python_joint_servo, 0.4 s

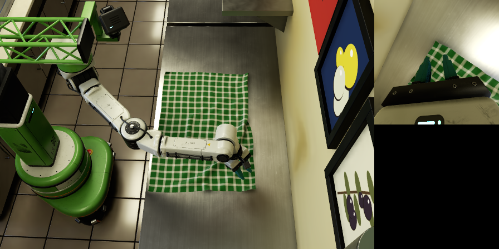R joints 52 89 -85 46 -104 70 42, 1001 -318 984, 37 -19 -91, -69 -71 -13, 31. Torso joints 385. Camera 871 -966 2339, -7 54 -84, 100 6 -5
arm.servo_j([0.905, 1.554, -1.478, 0.809, -1.813, 1.229, 0.726])
arm.gripper.move(0.031)
torso.move(0.385)

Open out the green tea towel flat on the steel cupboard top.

arm.servo_j([0.933, 1.471, -1.512, 0.871, -1.902, 1.111, 0.474])
torso.move(0.386)
